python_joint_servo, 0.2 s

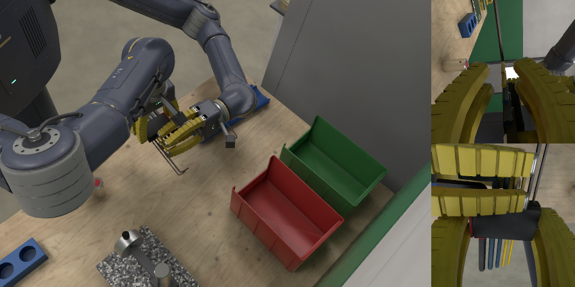R joints 111 14 -108 120 -101 83 -73, 424 9 1072, 0 0 -100, -51 -86 0, 72. L joints 52 30 -62 95 -57 78 -14, 465 -28 1070, -50 -86 0, 0 0 100, 27. Camera 729 -487 1929, -15 51 -85, 93 37 6
right.servo_j([1.940, 0.247, -1.878, 2.093, -1.762, 1.441, -1.271])
right.gripper.move(0.072)
left.servo_j([0.905, 0.532, -1.085, 1.657, -1.003, 1.368, -0.236])
left.gripper.move(0.027)

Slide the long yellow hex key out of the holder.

right.servo_j([1.942, 0.248, -1.877, 2.094, -1.762, 1.442, -1.271])
right.gripper.move(0.062)
left.gripper.move(0.000)
